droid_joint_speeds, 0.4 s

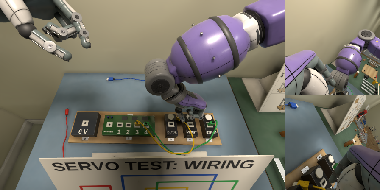R joints 118 21 -126 120 -86 98 -13, 301 -157 911, -36 -10 -93, 22 -98 2, 5, tips 15 32 124, 16 60 125, 6 44 74, -10 40 66. L joints 91 79 -55 127 139 -57 19, 315 113 1199, -53 -63 -57, -77 64 0, 11, tips 15 -28 125, 16 -65 126, 6 -44 74, -10 -40 66. Torso joints 468. Base. Head 0 59. Camera 137 0 1340, 52 0 -86, 0 -100 0

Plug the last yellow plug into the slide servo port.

[-0.08, -0.05, -0.14, 0.06, -0.16, -0.11, 0.07, 0.92, -0.002, -0.009, 0.003, -0.002, 0.012, 0.005, 0.000, 0.000, 0.000, 0.000, 0.000, 0.000, 0.01, 0.00, 0.00, 0.00, 0.00, 0.00, 0.01, 0.89, 0.000, 0.000, 0.000, 0.000, 0.000, 0.000, 0.000, 0.000, 0.000, 0.000, 0.000, 0.000, -0.002, 0.000, 0.000, 0.000, 0.00, 0.00]
